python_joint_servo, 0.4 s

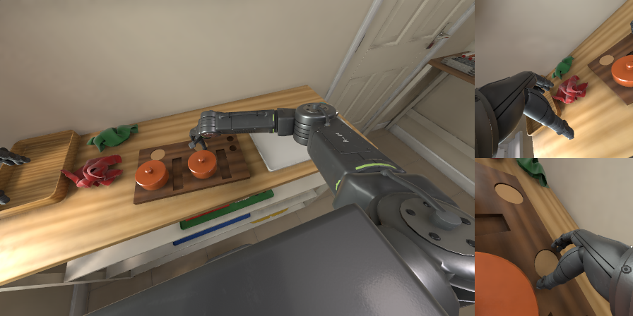R joints 71 26 -91 89 43 -55 54, 582 -22 890, 1 1 -100, 93 38 1, 65, tips 12 -1 105, 20 77 105, 5 77 105, -8 34 54, -18 33 49. L joints 1 80 20 126 74 -82 33, 432 371 1110, 0 0 -100, -100 0 0, 81, tips 13 10 103, 18 -89 104, 3 -90 105, -11 -90 102, -24 -88 86. Torso joints 753. Base. Head -20 55. Camera 121 -23 1412, 54 -20 -82, -34 -94 0
right.servo_j([1.247, 0.456, -1.584, 1.550, 0.758, -0.952, 0.941])
right.gripper.move(0.065)
right.move_thumb(0.012, -0.001, 0.105)
right.move_index(0.020, 0.077, 0.105)
right.move_middle(0.005, 0.077, 0.105)
right.move_ring(-0.008, 0.034, 0.054)
right.move_little(-0.018, 0.033, 0.049)
left.servo_j([0.022, 1.405, 0.353, 2.203, 1.296, -1.430, 0.574])
left.gripper.move(0.081)
left.move_thumb(0.013, 0.010, 0.103)
left.move_index(0.018, -0.089, 0.104)
left.move_middle(0.003, -0.090, 0.105)
left.move_ring(-0.011, -0.090, 0.102)
left.move_little(-0.024, -0.088, 0.086)
torso.move(0.753)
base.move(0.000, 0.000, 0.000)
head.move(-0.350, 0.961)

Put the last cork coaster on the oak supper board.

right.servo_j([1.260, 0.464, -1.577, 1.568, 0.771, -0.967, 0.938])
right.gripper.move(0.062)
right.move_thumb(0.012, 0.001, 0.105)
right.move_index(0.020, 0.078, 0.105)
right.move_ring(-0.009, 0.034, 0.053)
right.move_little(-0.017, 0.033, 0.048)
head.move(-0.347, 0.961)
